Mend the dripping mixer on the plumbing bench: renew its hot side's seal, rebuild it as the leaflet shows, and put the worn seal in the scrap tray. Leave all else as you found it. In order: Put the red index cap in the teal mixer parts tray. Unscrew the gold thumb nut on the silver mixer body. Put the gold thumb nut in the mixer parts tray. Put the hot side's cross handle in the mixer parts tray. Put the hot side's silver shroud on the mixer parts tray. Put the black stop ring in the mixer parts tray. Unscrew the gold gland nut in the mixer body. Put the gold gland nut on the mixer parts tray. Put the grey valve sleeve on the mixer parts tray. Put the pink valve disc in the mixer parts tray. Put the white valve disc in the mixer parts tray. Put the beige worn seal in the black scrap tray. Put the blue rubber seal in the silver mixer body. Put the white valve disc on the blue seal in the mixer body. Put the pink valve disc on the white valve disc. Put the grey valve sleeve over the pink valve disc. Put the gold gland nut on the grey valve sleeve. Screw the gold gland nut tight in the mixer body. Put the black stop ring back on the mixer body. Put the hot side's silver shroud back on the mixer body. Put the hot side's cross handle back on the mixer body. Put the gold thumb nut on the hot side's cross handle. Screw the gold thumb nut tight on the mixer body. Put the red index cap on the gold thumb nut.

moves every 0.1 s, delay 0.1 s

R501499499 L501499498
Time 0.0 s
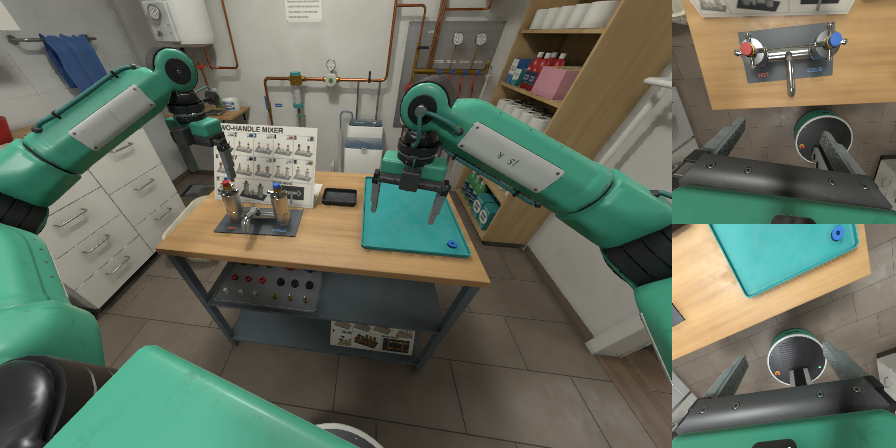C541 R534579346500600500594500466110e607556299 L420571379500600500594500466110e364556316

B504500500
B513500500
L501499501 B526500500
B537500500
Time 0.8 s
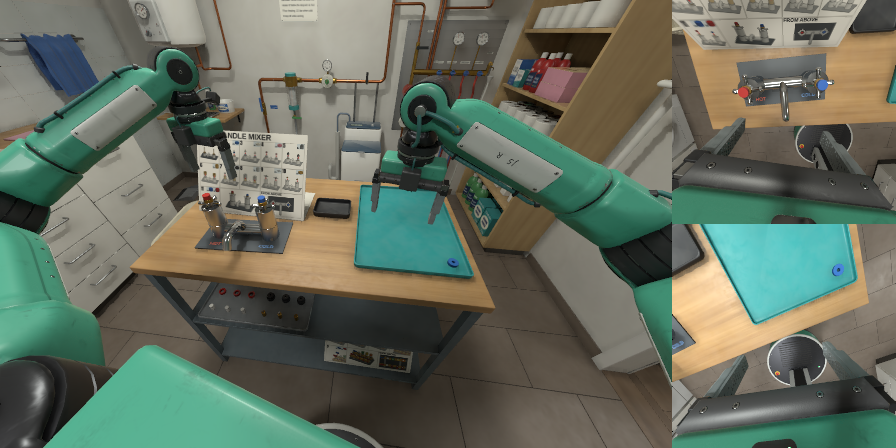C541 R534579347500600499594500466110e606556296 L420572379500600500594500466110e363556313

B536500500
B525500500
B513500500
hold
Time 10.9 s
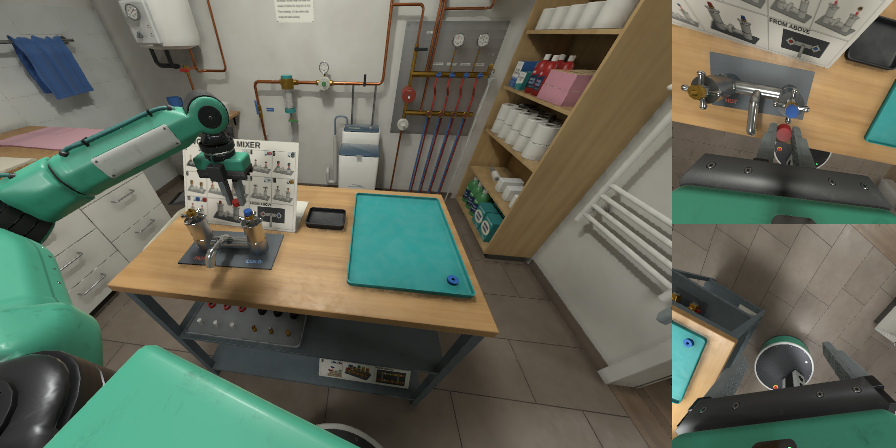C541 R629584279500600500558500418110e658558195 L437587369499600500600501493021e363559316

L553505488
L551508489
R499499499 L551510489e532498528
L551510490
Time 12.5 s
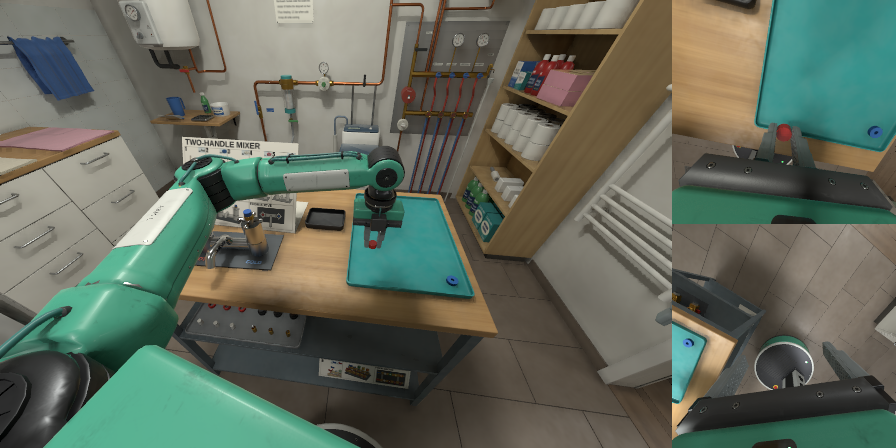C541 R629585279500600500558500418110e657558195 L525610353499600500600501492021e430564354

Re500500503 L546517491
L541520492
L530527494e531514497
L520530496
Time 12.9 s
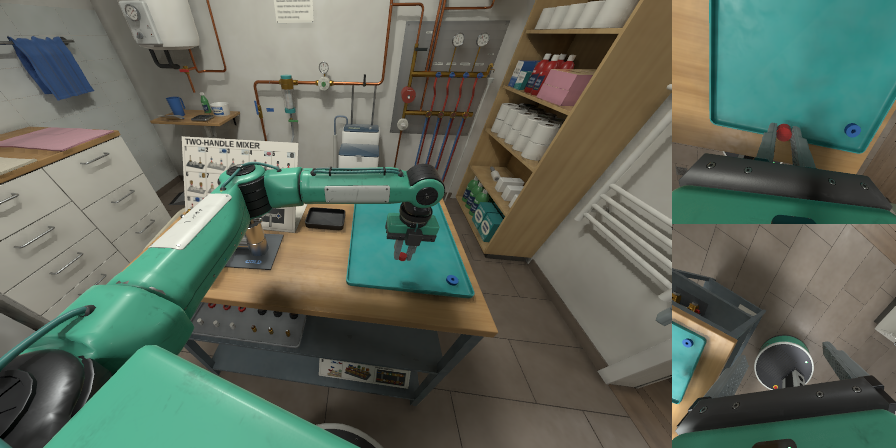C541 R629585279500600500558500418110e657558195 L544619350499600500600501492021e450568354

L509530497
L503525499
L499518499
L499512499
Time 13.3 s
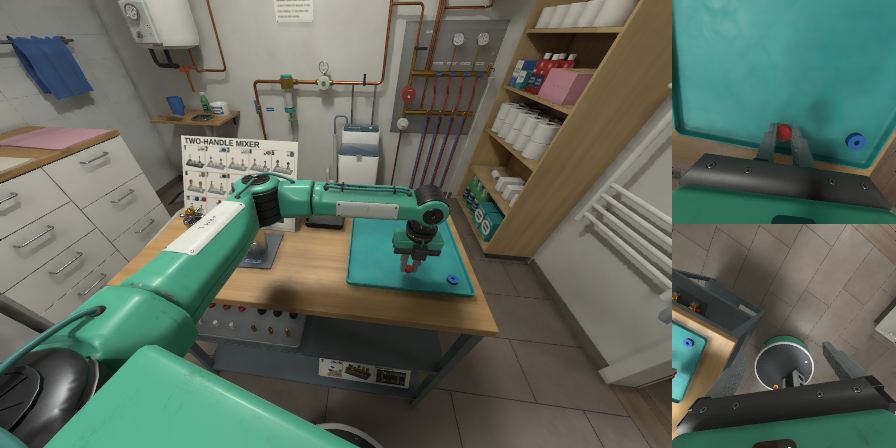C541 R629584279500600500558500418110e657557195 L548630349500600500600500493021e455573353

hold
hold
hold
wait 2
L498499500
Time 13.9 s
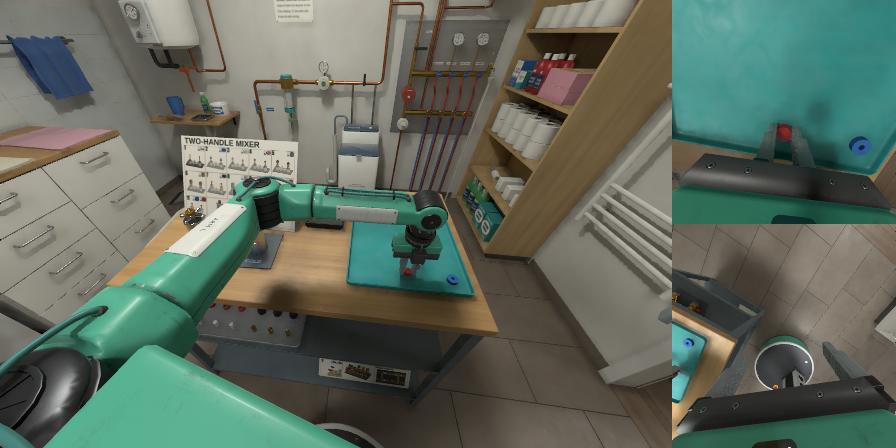C541 R629584279500600500558500418110e657558195 L548632349500600500600500492021e455575353

L497499500
hold
hold
hold
L499501499
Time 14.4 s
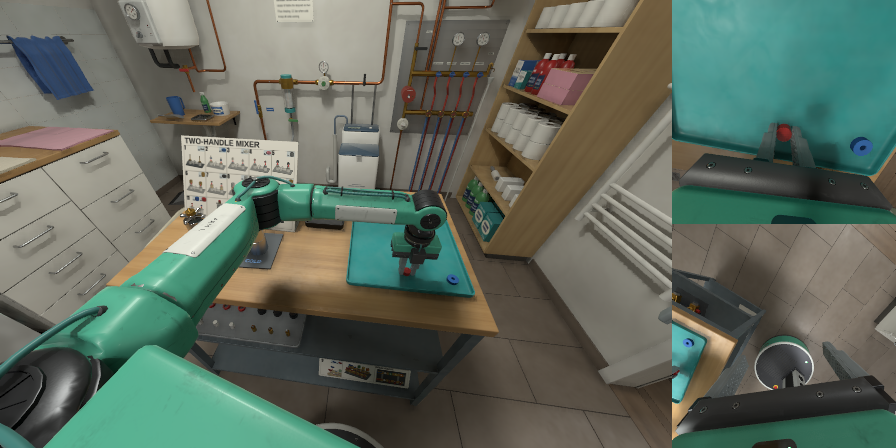C541 R629584279500600500558500418110e657558195 L548632349500600500600500492021e455575353

L499502500
L499503500
L499503500
L498503500
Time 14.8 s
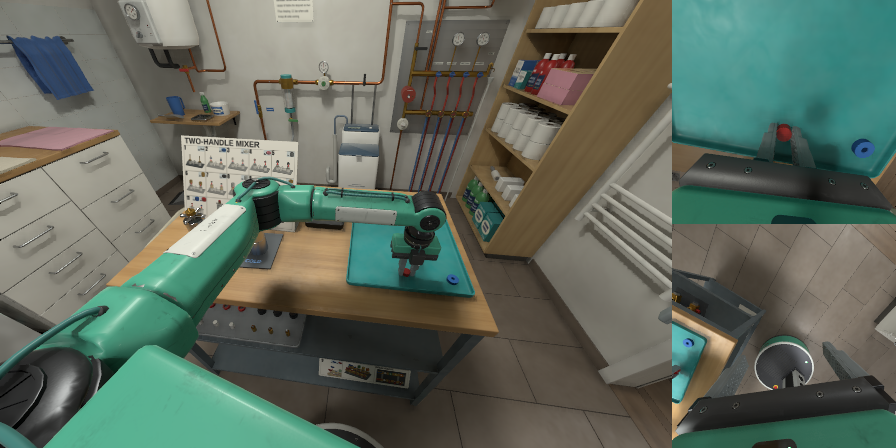C541 R629584279500600500558500418110e657558195 L548633349500600500600500492021e455575353

L498502500
L499501500
hold
hold
hold
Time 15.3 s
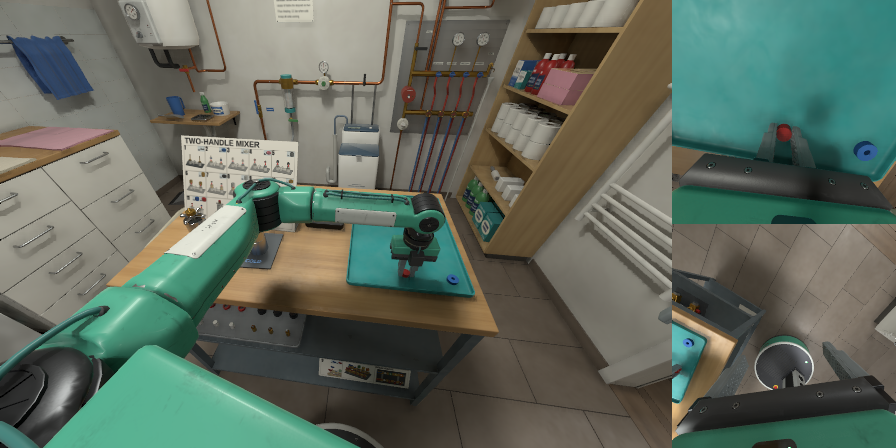C541 R629584279500600500558500418110e657558195 L548634349500600500600500492021e455576352

L499500499500500500523
hold
hold
hold
hold
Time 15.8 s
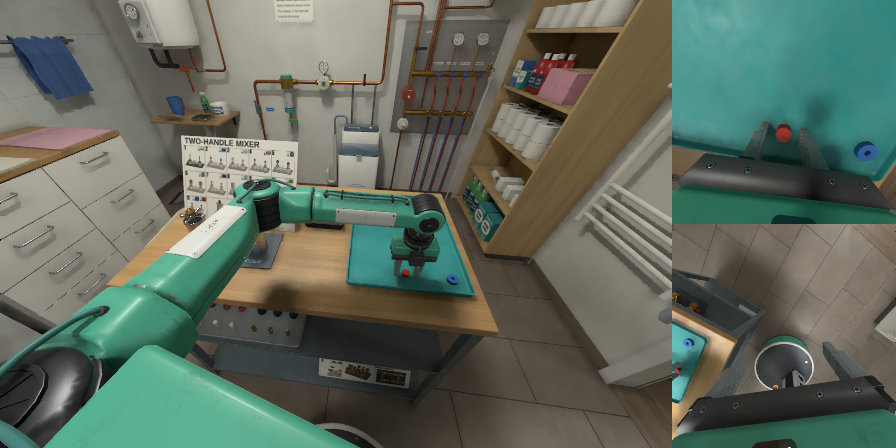C541 R629584279500600500558500418110e657558195 L548635349499600500600500492044e455576352

hold
L498494500
L498489500
L499480499e501487501
L499472498
L496464499
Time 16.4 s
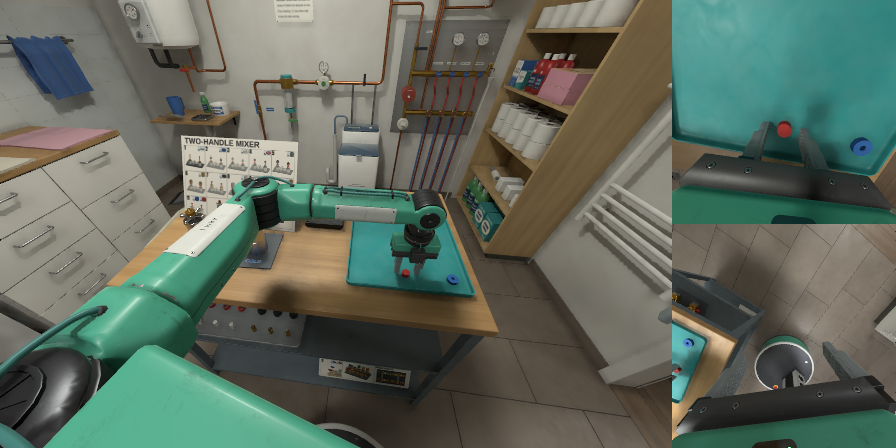C541 R629584279500600500558500418110e657558195 L548631349500600500600500492044e455574353

L491462501
L481464504
L470471505
L459478506
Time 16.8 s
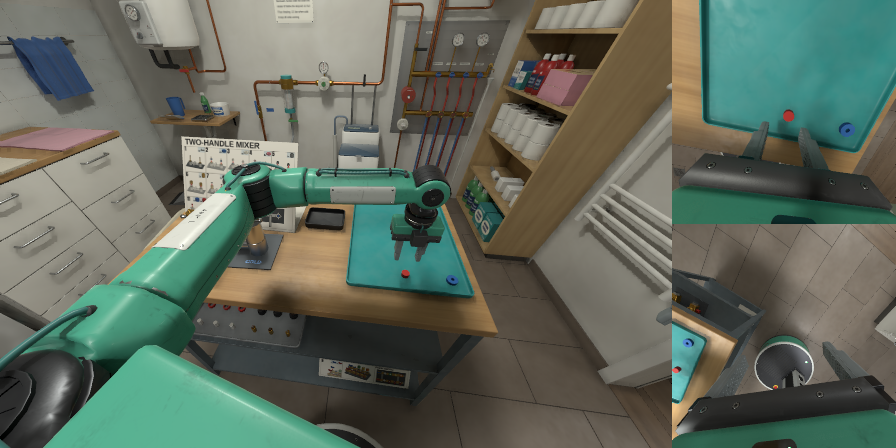C541 R629585279500600500558500418110e657558195 L544616350500600500600500492044e451567354

L450483508500500500500e454491501
L446485509
L446486509
L447485509
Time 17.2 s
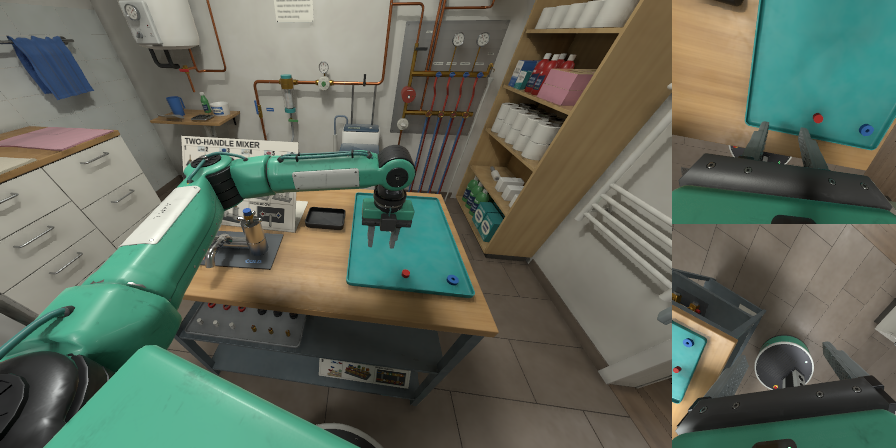C541 R629584279500600500558500418110e657558195 L524608353500600500600500492044e432563354

L447486510
L447486510e452493487
L446486510
L445485509
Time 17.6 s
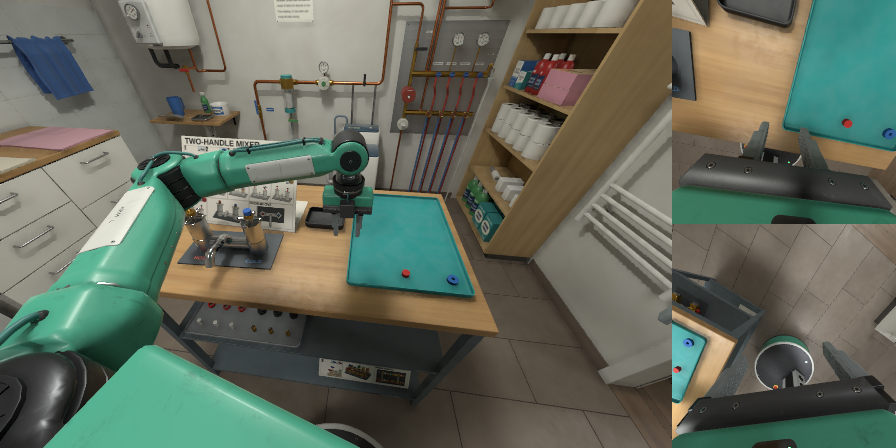C541 R629584279500600500558500418110e657558195 L502602358500600500600500492044e410560349

L445485509
L446486509
L447487509
L447487509e462496475
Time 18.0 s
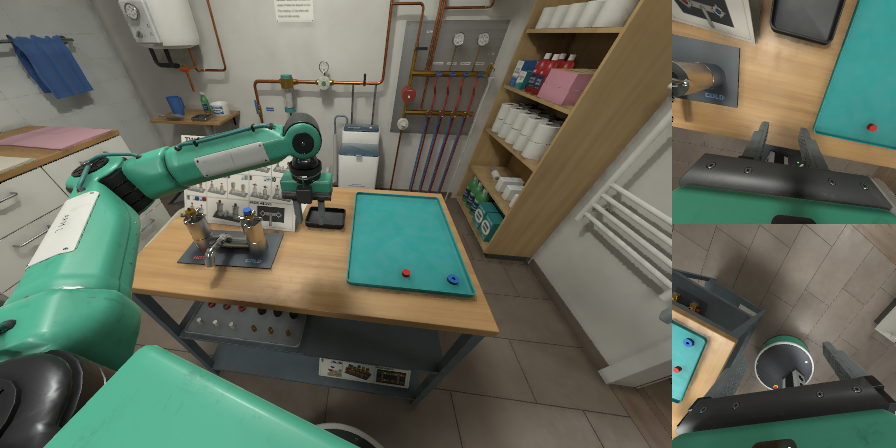C541 R629584279500600500558500418110e657558195 L479595362500600500600500492044e390559340

L447487509
L446490509
L444493509
L444494510
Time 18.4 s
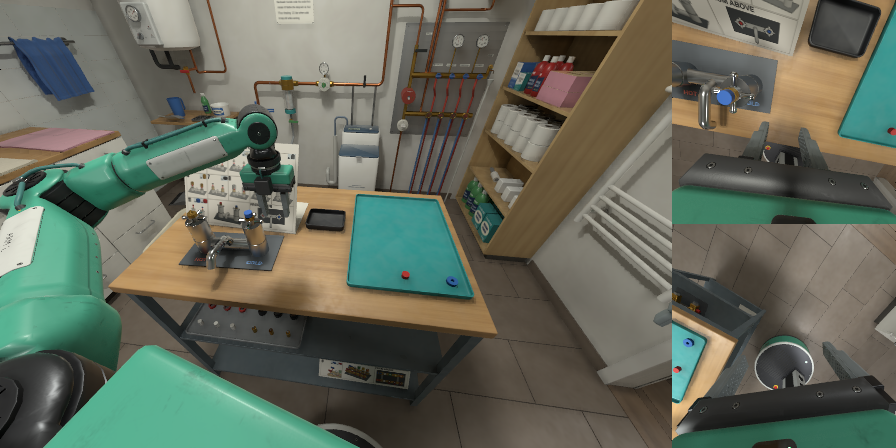C541 R629586279500600500558500418110e657558194 L457593366500600500600500492044e374560329

L445496510
L446497509
L445498509
L445499509
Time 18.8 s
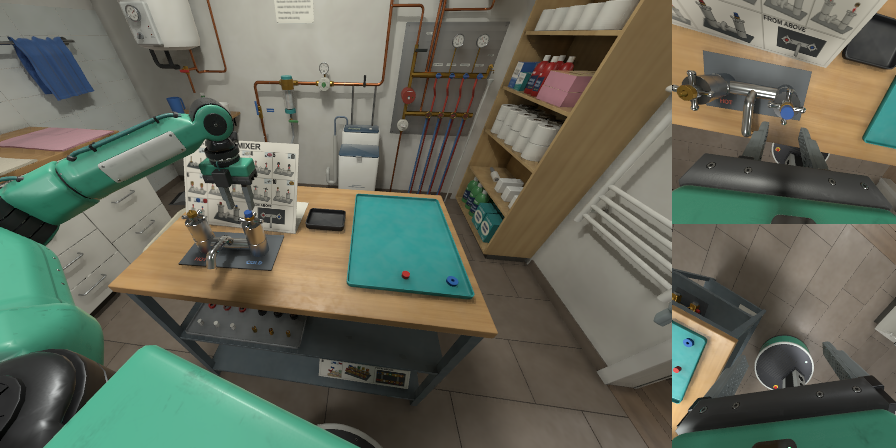C541 R629586279500600500558500418110e658558195 L433591370500600500600500492044e362561315

L445499510
L447499510
L450500508
L458502506
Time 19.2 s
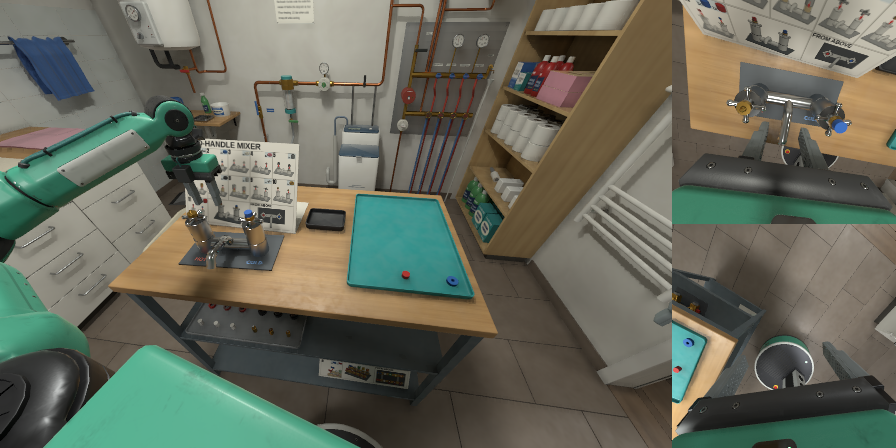C541 R629585279500600500558500418110e658558195 L410591375500600500600500492044e355562304

L467504505
L480511503
L490517501
L497519500
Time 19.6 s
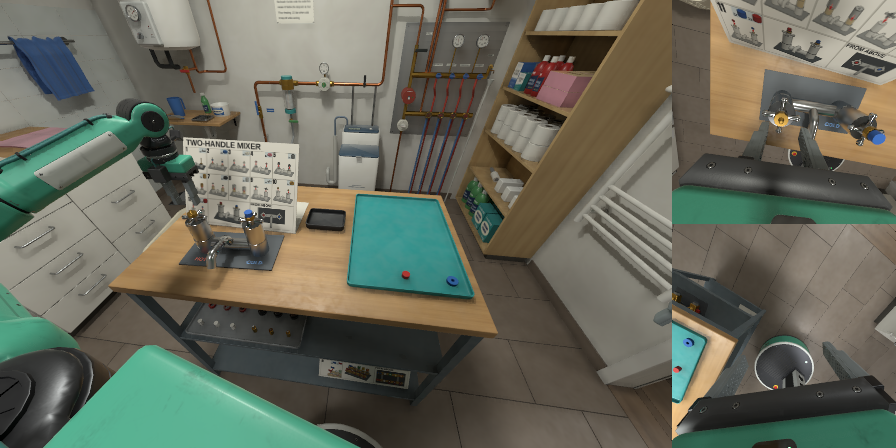C541 R629585279500600500558500418110e658558195 L395593377500600500600500492044e352562298

L499517499e499505498
L500514499
L500510499
L500504499
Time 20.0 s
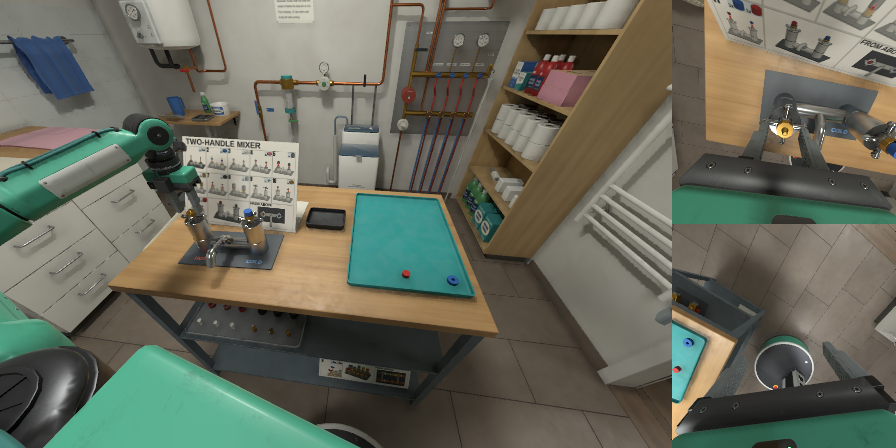C541 R629585279500600500558500418110e658558195 L394600377500600500600500492044e351562297

hold
hold
L500499499500500500494
hold
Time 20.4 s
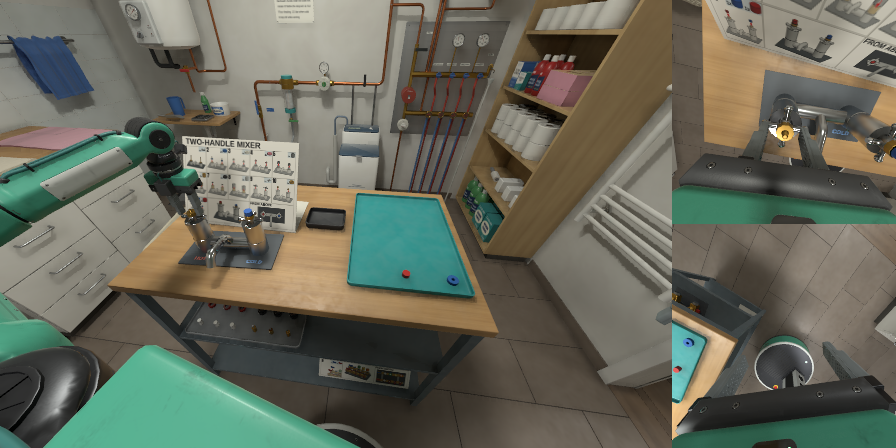C541 R629584279500600500558500418110e658558195 L394602377500600500600500492044e351562296

L500499499500500500494
hold
L500499499500500500494
hold
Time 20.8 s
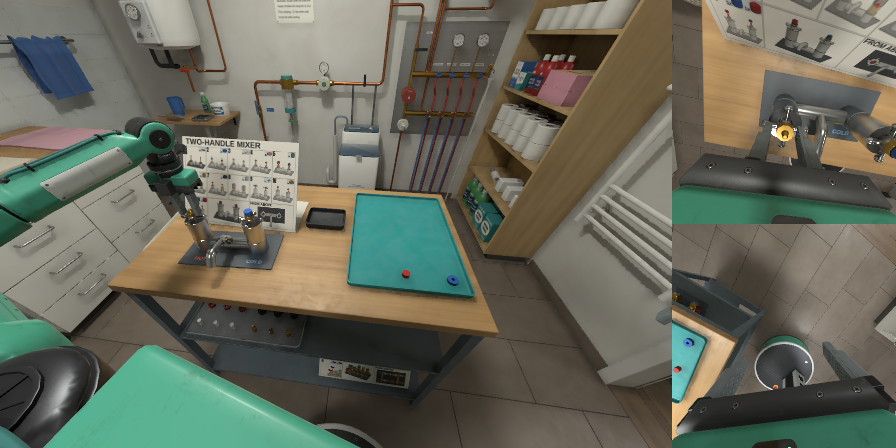C541 R629585279500600500558500418110e658558195 L394602377500600500600500493034e351562297

L500499499500500500494
hold
L499499499501500500494
hold
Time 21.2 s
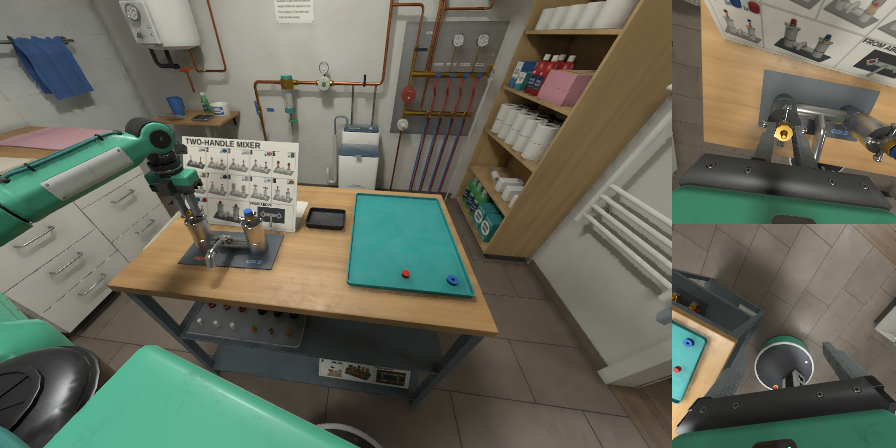C541 R629585279500600500558500418110e658558195 L394602377500600500600500492025e351562297

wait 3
L499498499
L499497499
L499496499
L499495499
hold
L499494499
hold
hold
L499496499
L499497499500498500500
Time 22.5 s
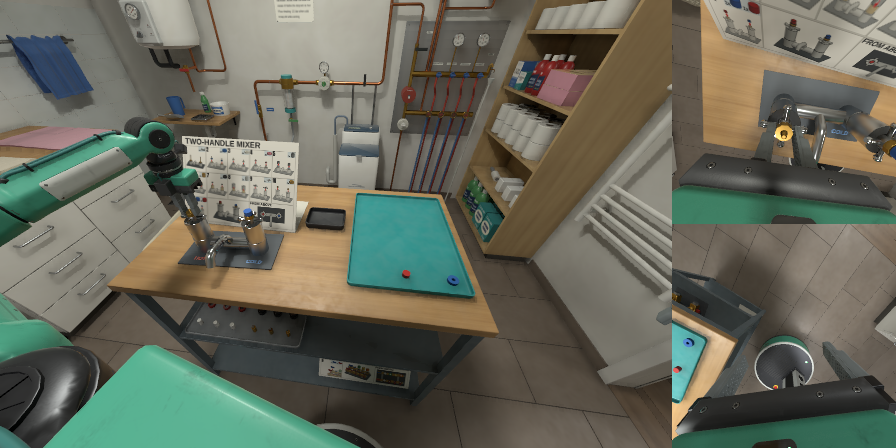C541 R629584279500600500558500418110e658558195 L395601377500600500600500492025e351562296

L499498499500492500500
L499498499500483500500
L499498499500472501500
L499498500500464501500
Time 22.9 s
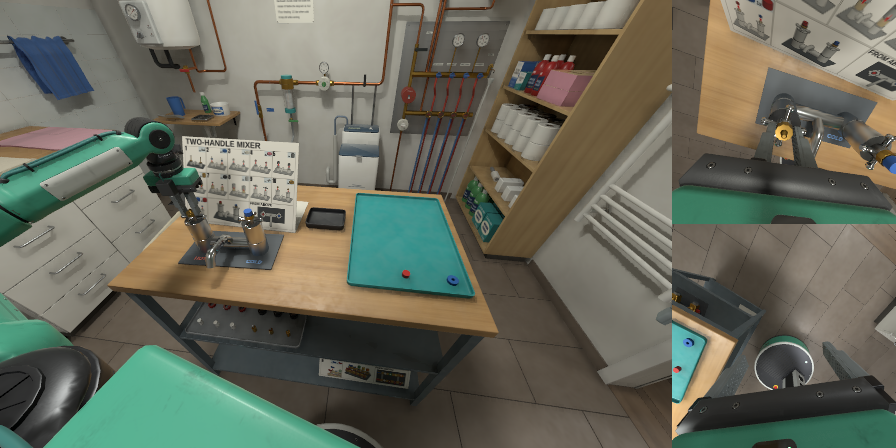C541 R629585279500600500558500418110e658558195 L394602377500600500600500509025e351562296

L499498500501460500500
L499498500501459500500
L499498499500460500500
L499498499500460500500
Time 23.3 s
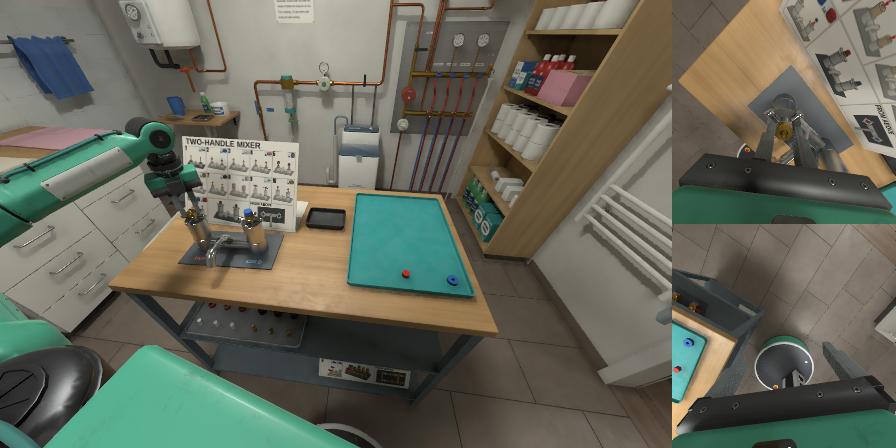C541 R629585279500600500558500418110e658558195 L395601377500600500578500562025e351562297

L499498499500460500500
L499498499500460501500
L499498499500459501500
L499498499501459500500
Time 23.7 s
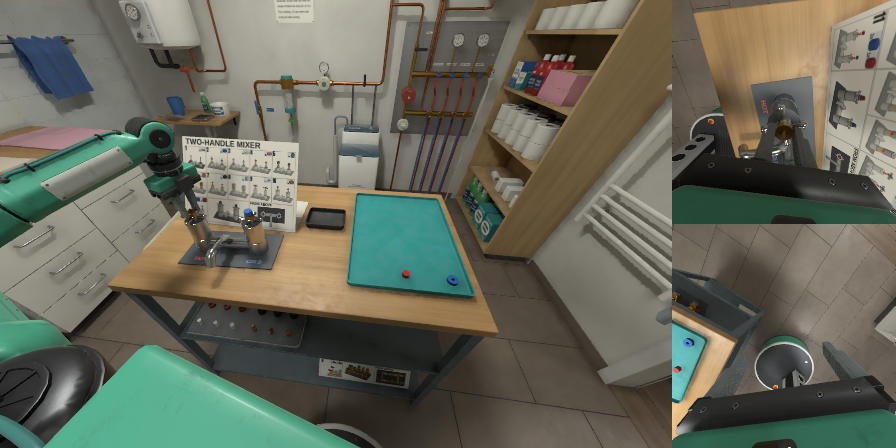C541 R629585279500600500558500418110e658558195 L395601377500600500531500595025e351562297

L499498499501460500500
L499498499500460500500
L499498499500460500500
L499498499500462500500
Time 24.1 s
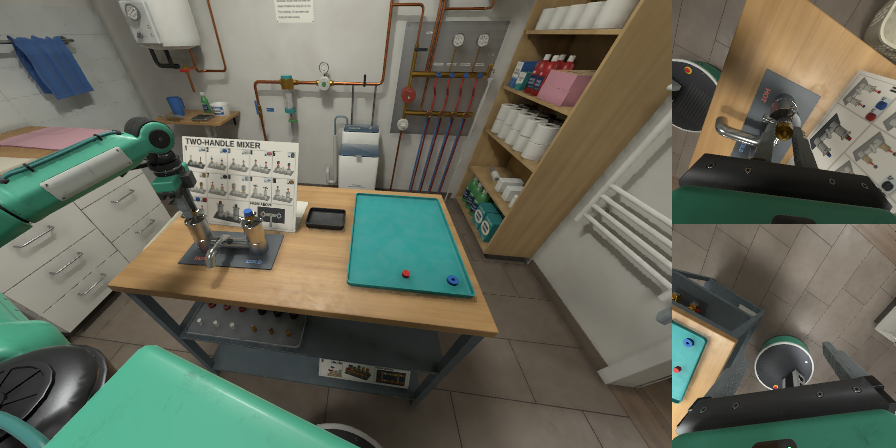C541 R629585279500600500558500418110e658558195 L395601377500600500472500596025e351563296

L499498499500469501500
L499498499500477501500
L499498499500487500500
hold
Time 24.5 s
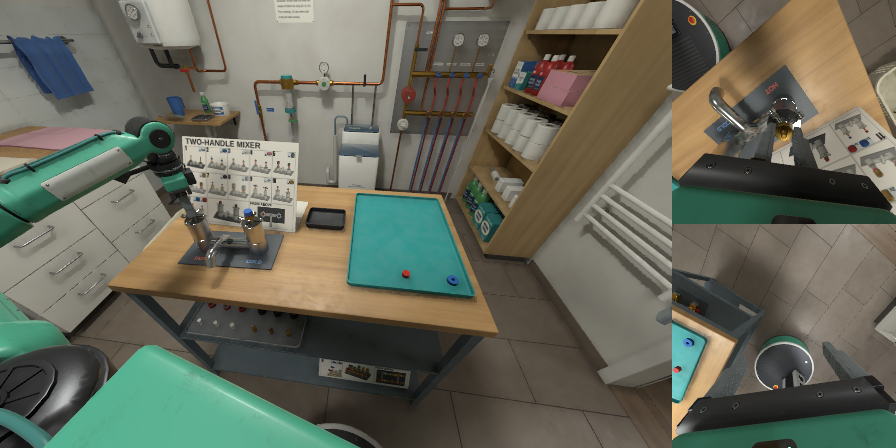C541 R629585279500600500558500418110e658558195 L395601377500600500436500577025e351563297

hold
L499499499500500500515
L499499499500502500513
L499500499500512500500
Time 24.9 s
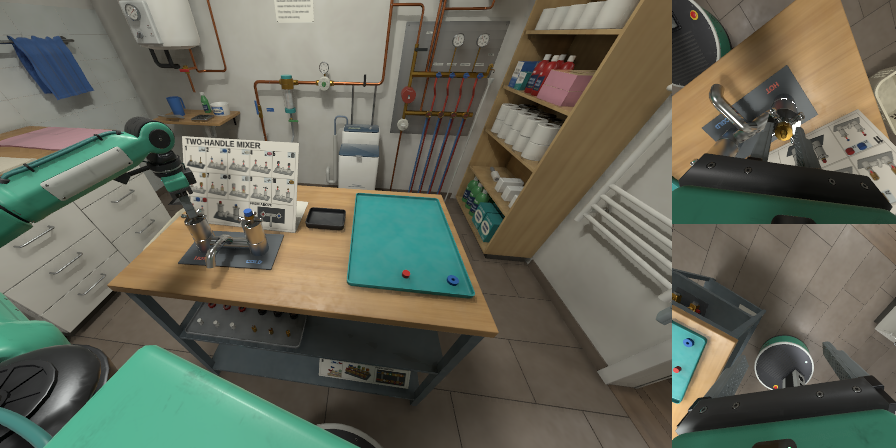C541 R629585279500600500558500418110e658558195 L394601377500600500435500576039e351563297

L500500499500523500500
L500499499500537500500
L500499499500548500500
L500499499500553500500
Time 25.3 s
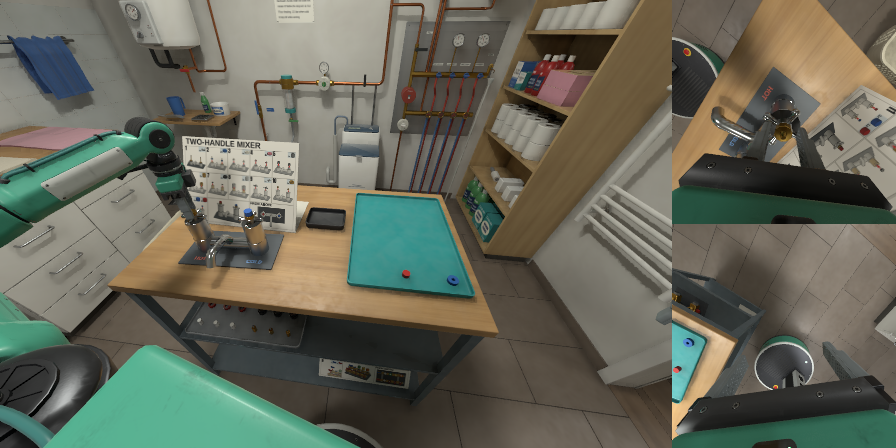C541 R629585279500600500558500418110e658558195 L394601377500600500471500596038e351563297

L500499499500554500500
L500499499500554500500
L500499499500553500500
L500499499500553500500
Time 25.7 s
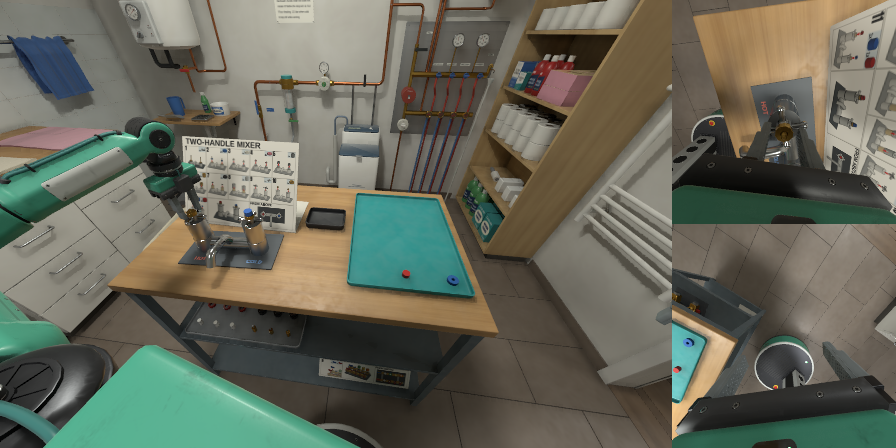C541 R629585279500600500558500418110e658558195 L394602377500600500548500587038e351563297

L500499499500554500500
L500499499500554500500
L500499499500554500500
L500499499500554500500
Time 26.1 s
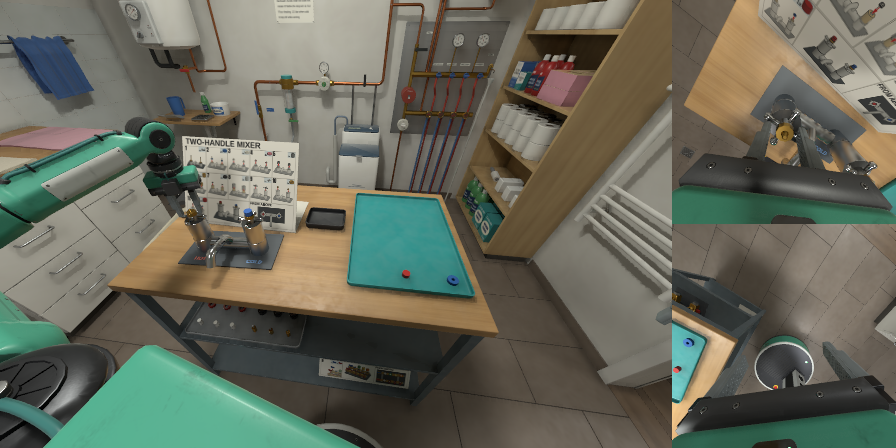C541 R629585279500600500558500418110e658558195 L394602377500600500596500526038e351563297

L500499499500553500500
L500499499500553500500
L500499499500554500500
L500499499500554500500
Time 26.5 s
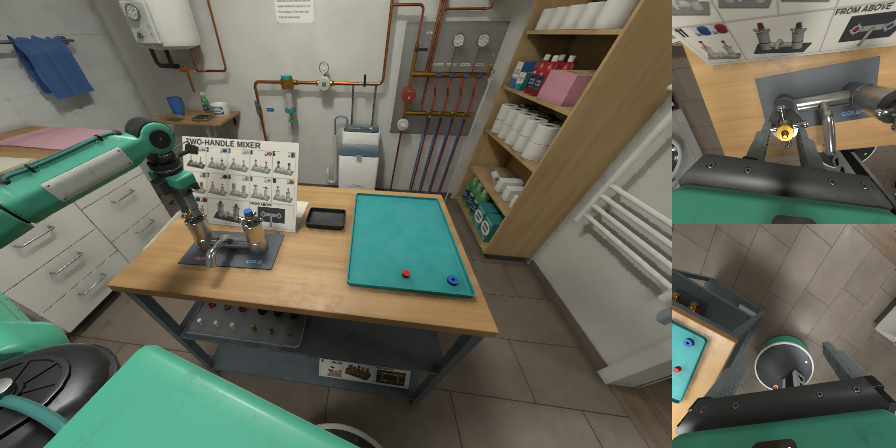C541 R629585279500600500558500418110e658558195 L394602377500600500586500450038e351563297

L500499499500554500500
L500499499500553500500
L500499499500553500500
L500499499500554500500
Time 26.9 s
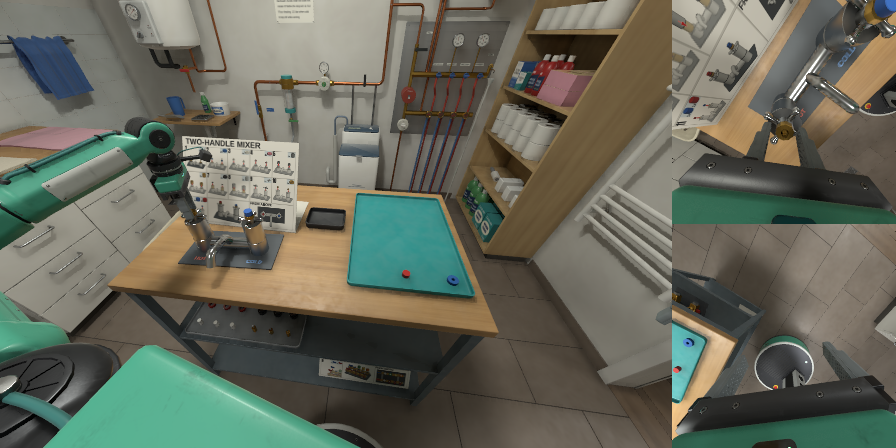C541 R629585279500600500558500418110e658558195 L394602378500600500524500403038e351563297

L500499499500554500500
L500499499500554500500
L500499499501553500500
L500499499501553500500
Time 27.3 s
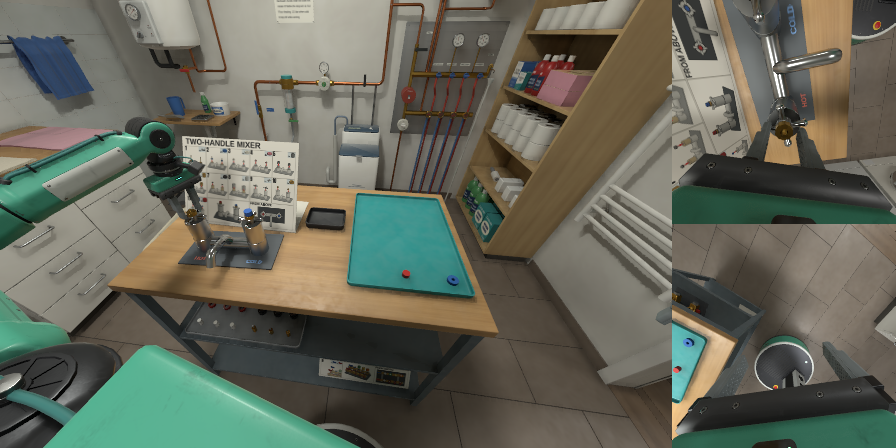C541 R629585279500600500558500418110e658558195 L394602378500600500447500415038e351563297

L499499498500554500500
L500499498500554500500
L500499499500552500500
L500499499500543500500
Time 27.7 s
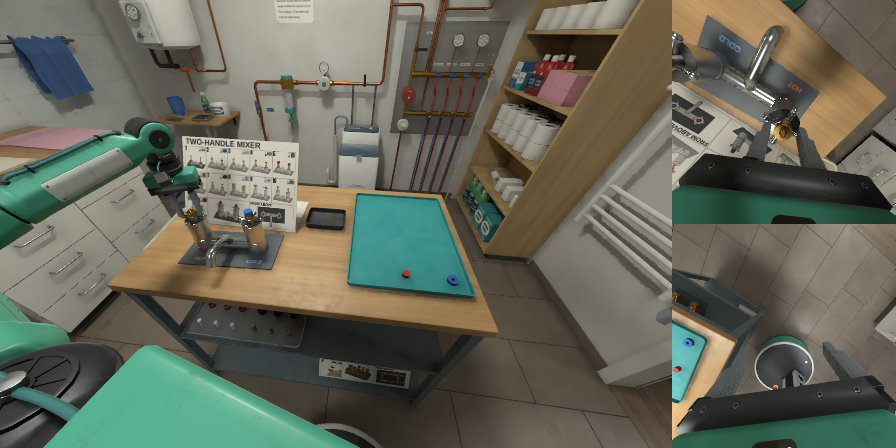C541 R629585279500600500558500418110e658558195 L394602377500600500402500478038e351563296

L500499499500531500500
L500499499500516500500
L500499499500505500500
hold
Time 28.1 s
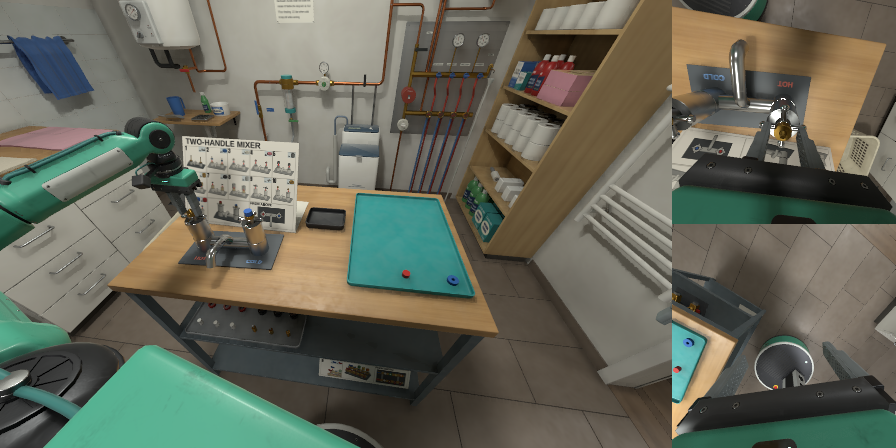C541 R629585279500600500558500418110e658558195 L394602377500600499401500516038e351563297

L500499499500500500494
hold
hold
L500499499501500500494
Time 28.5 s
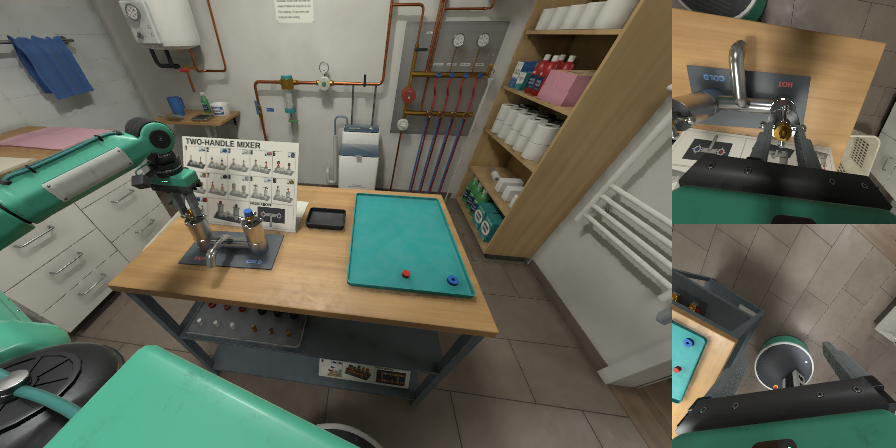C541 R629585279500600500558500418110e658558195 L394602377500600499401500516032e351564297

hold
L499499499500500500494
hold
hold
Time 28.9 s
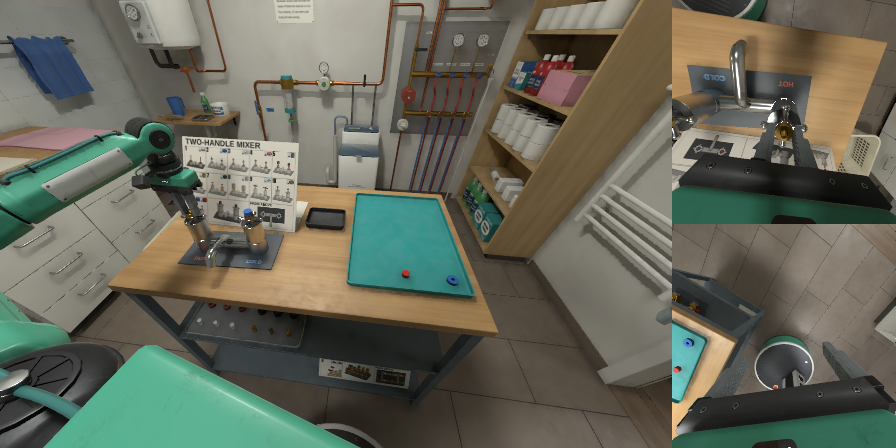C541 R629585279500600500558500418110e658558195 L395602377500600500401500517025e351563297

hold
L499499499500500500494
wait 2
L499498499
L499497499500498500500
L499497499500490500500
L499497499500480500500
L499497499500467500500
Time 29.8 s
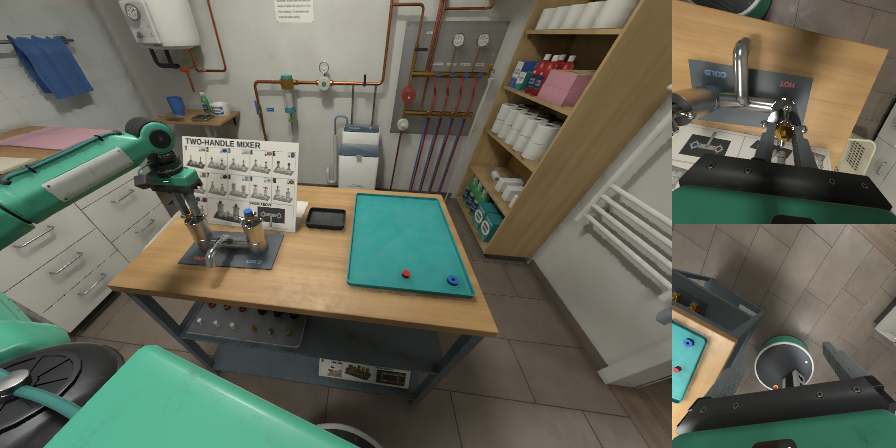C541 R629584279500600500558500418110e658558195 L395601377500600499400500507024e351564297

L499497499501457500500
L499497499501453500500
L499497499500453500500
L499497499500452500500
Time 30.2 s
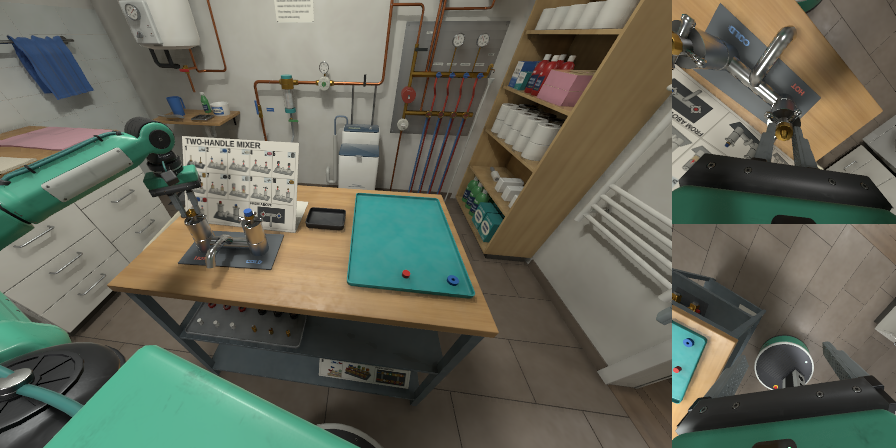C541 R629584279500600500558500418110e658558195 L395601377500600500414500448024e351563296

L499497499500452500500
L499497499500452500500
L498497499500452501500
L498497499500452501500
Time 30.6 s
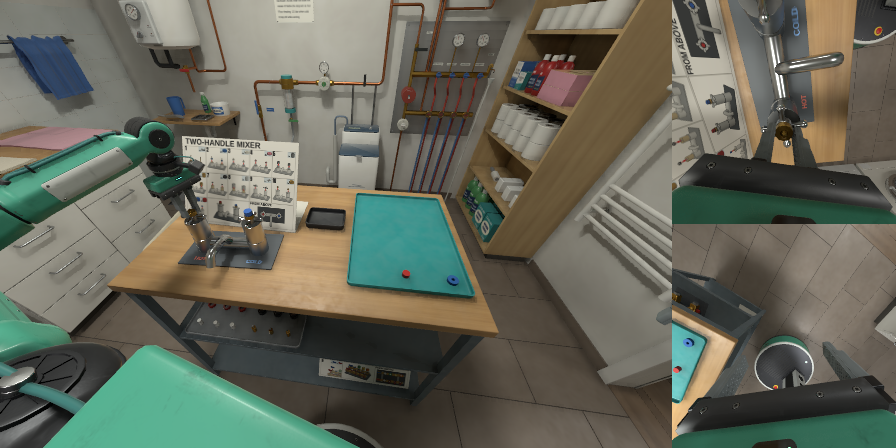C541 R629584279500600500558500418110e658558195 L395601377501600500468500405024e351564297

L499497499500453501500
L499497499500453500500
L499497499500452500500
L499497499500452500500
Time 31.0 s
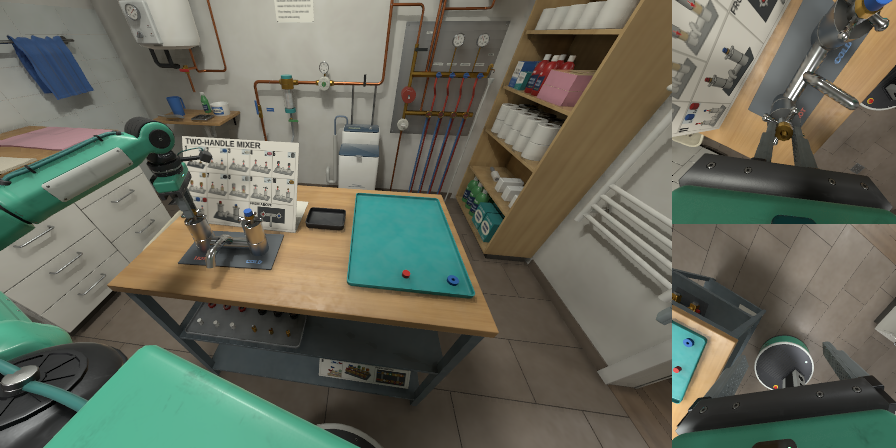C541 R629584279500600500558500418110e658558195 L395601377501600500536500407024e351564297

L499497499500452501500
L499497499500452500500
L499497499500452500500
L499497499500453500500
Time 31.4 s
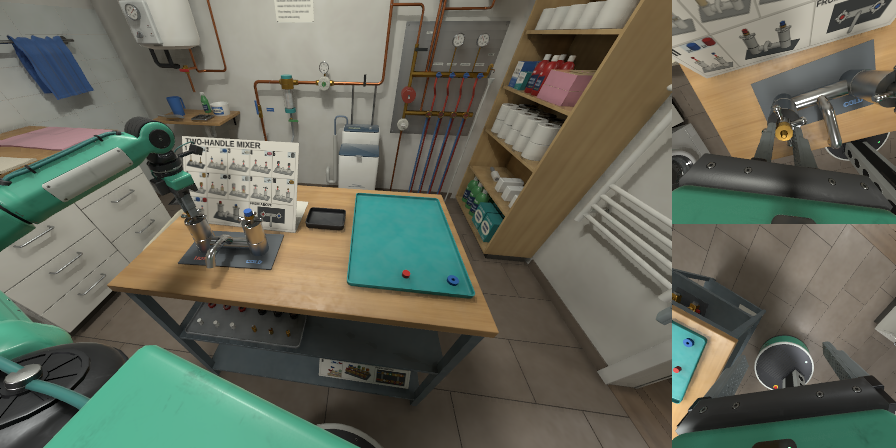C541 R629585279500600500558500418110e658558195 L395601377500600500588500452024e351564297

L499497499500453500500
L499497499500452500500
L499497499500452500500
L499497499500453500500
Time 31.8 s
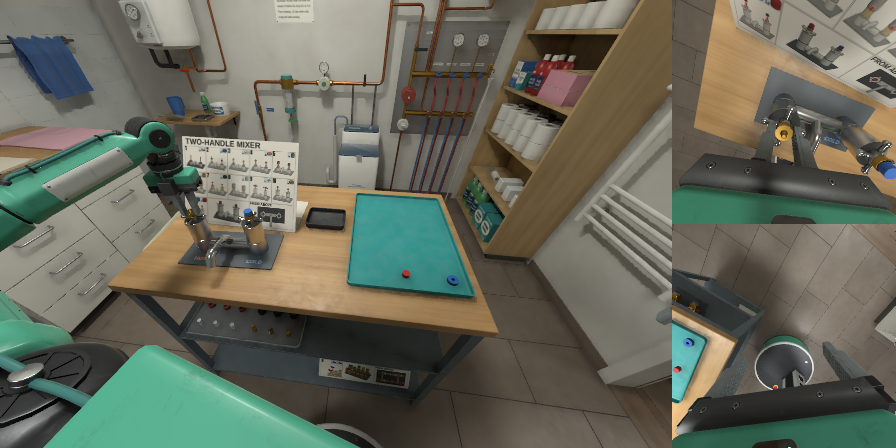C541 R629585279500600500558500418110e658558195 L395601377500600500598500520024e351564297

L499497499501453500500
L499497499501452501500
L498497499500452500500
L499497499500453500500
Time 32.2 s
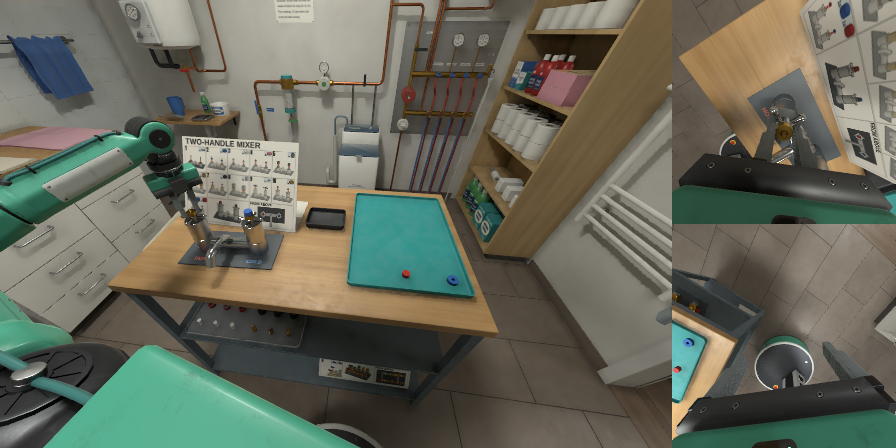C541 R629585279500600500558500418110e658558195 L395601377500600500562500578024e351564297

L499497499500453501500
L499497499500452501500
L499497499500452500500
L499497499500453500500
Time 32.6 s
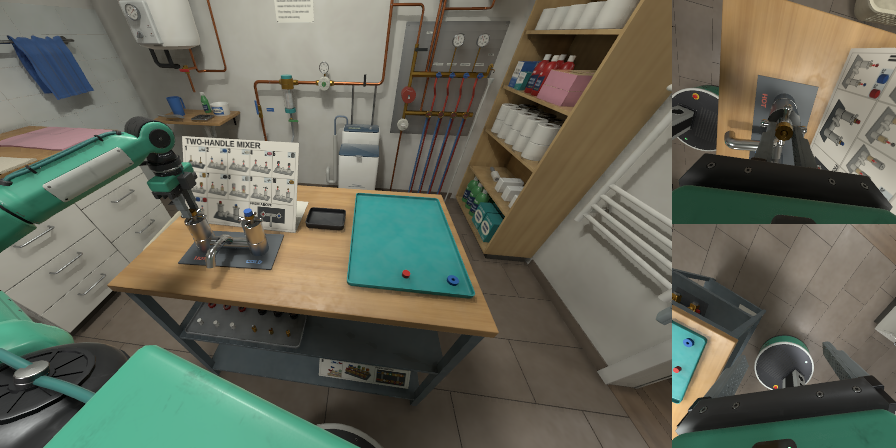C541 R629585279500600500558500418110e658558195 L395601377500600500497500600024e351564297

L499497499500454500500
L499497499500462501500
L499497499500473501500
L499497499500485500500
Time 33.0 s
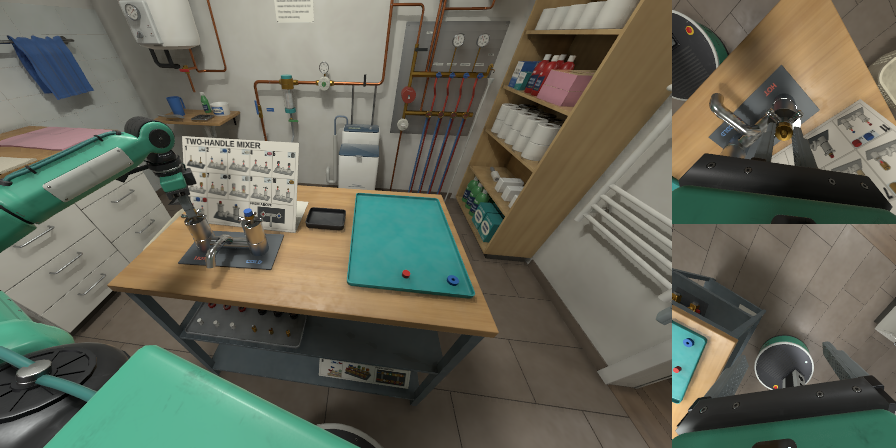C541 R629585279500600500558500418110e658558195 L395601377500600500442500581024e351564297

hold
hold
L499498499500500500514
L499499499500502500500
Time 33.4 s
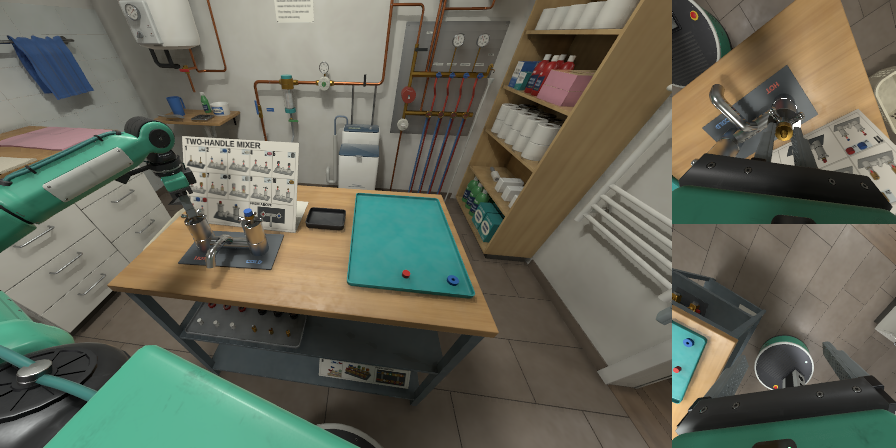C541 R629585279500600500558500418110e658558195 L395601377500600500435500576026e351564297

L499500499500511500500
L500500499500523500500
L500499499500537500500
L500499499500548500500
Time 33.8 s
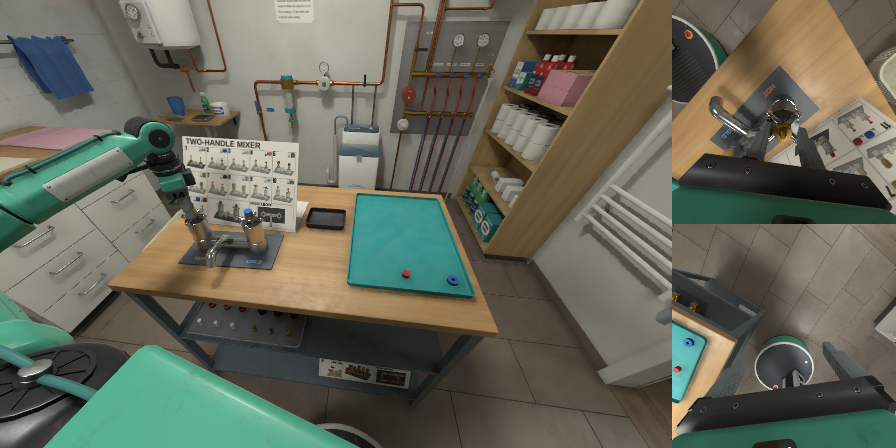C541 R629585279500600500558500418110e658558195 L394601377500600500454500589038e351564297

L500499499500553500500
L500499499500554500500
L500499499500554500500
L500499499500554500500
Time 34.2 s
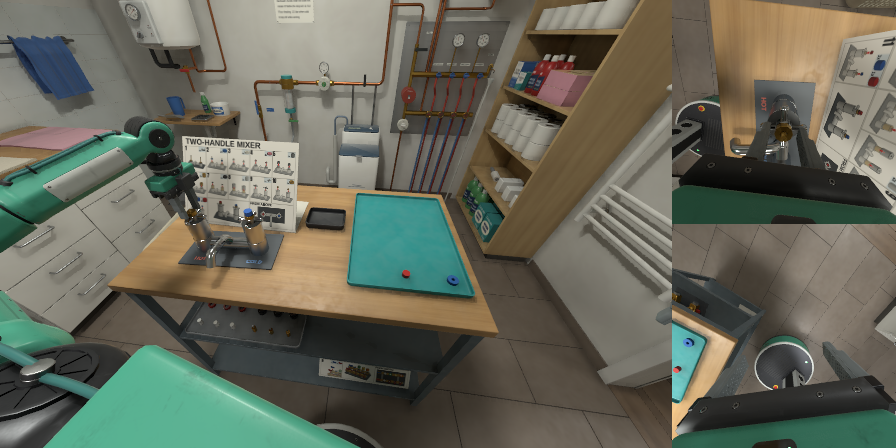C541 R629585279500600500558500418110e658558195 L394601377500600500530500595038e351564297

L500499499500553500500
L500499499500553500500
L500499499500554500500
L500499499500554500500
